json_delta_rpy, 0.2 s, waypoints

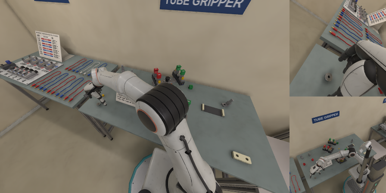R 306 695 68, 0 0 -100, 11 99 0, 87, tips 21 -6 177, 24 142 178, 8 63 121, -14 57 94, -31 55 85. Base. Camera 13 188 643, 61 24 -76, 38 -93 0

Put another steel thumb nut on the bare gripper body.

{"arm": {"position": {"x": -0.2, "y": 0.0, "z": -0.2}, "grip": 0.73, "thumb": {"thumb_x": -0.3, "thumb_y": -9.4, "thumb_z": -2.9}, "index": {"index_x": -2.9, "index_y": 6.8, "index_z": -2.2}, "middle": {"middle_x": 1.0, "middle_y": -1.0, "middle_z": -14.0}, "ring": {"ring_x": -0.1, "ring_y": 0.3, "ring_z": -0.6}, "little": {"little_x": 0.3, "little_y": -0.1, "little_z": 0.1}}, "base": {"forward": 0.0, "left": -0.1, "turn_left": 0.0}}
